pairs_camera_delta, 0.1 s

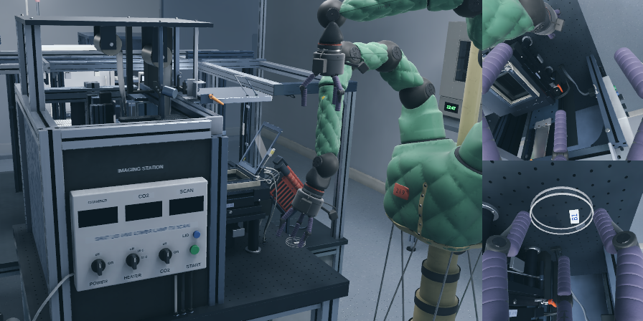R 149 231 1651, -40 90 17, 63 40 -67, 69. L 228 -144 1493, -3 96 28, 43 26 -87, 102. Camera 780, 3 -96 -27

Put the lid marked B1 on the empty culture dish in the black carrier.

R: position x=+32 y=-49 z=+34 rotation rx=+0.0 ry=+6.9 rz=+1.4 grip=-13 | L: position x=+0 y=+0 z=+0 rotation rx=-0.1 ry=+0.0 rz=+0.1
